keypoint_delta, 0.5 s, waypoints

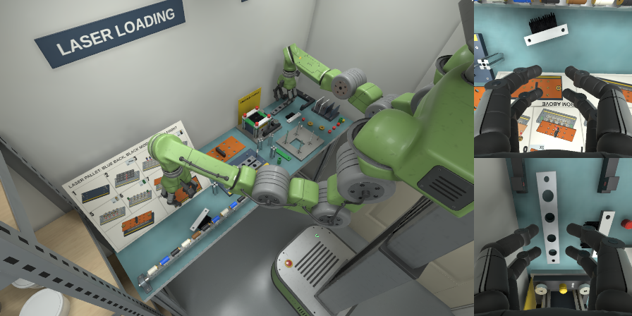R 250 829 1059, 0 100 0, 69 0 -73, 37, tips 18 -26 147, 18 26 146, -18 26 146, -18 -26 146. L -190 757 436, 0 100 -1, -74 0 -67, 30, tips 18 23 147, 18 -23 147, -18 -23 147, -18 22 147. Base. Camera 874, 0 78 62, 100 0 0

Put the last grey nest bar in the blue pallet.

R502513506494501500504501497t500500500i500501500m500501500r500499500 L500500500497500497503500503i500500500m500499500r500501500 B500500500
